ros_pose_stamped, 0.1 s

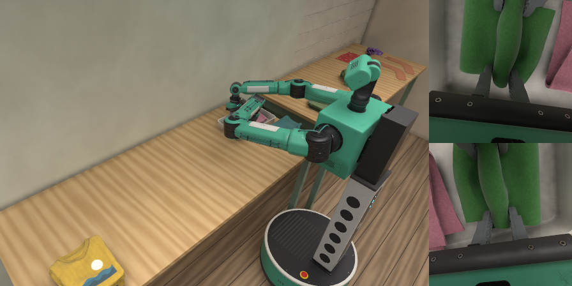R 729 12 828, -20 17 -97, 8 98 16, 27. L 632 21 829, 22 14 -97, -8 -98 -16, 26. Base. Camera -311 1304 1946, 53 -58 -62, -70 -71 6
right_pose: {position: {x: 0.7295, y: 0.0121, z: 0.8277}, orientation: {x: -0.034, y: -0.991, z: -0.083, w: 0.102}}
right_gripper: {position: 0.0272}
left_pose: {position: {x: 0.6320, y: 0.0207, z: 0.8288}, orientation: {x: -0.990, y: 0.050, z: -0.106, w: 0.074}}
left_gripper: {position: 0.0260}
base: {forward: 0.0000, left: 0.0000, turn_left: 0.000}

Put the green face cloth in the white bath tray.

right_pose: {position: {x: 0.7292, y: 0.0158, z: 0.8255}, orientation: {x: -0.033, y: -0.991, z: -0.088, w: 0.099}}
right_gripper: {position: 0.0242}
left_pose: {position: {x: 0.6322, y: 0.0238, z: 0.8285}, orientation: {x: -0.990, y: 0.050, z: -0.108, w: 0.078}}
left_gripper: {position: 0.0231}
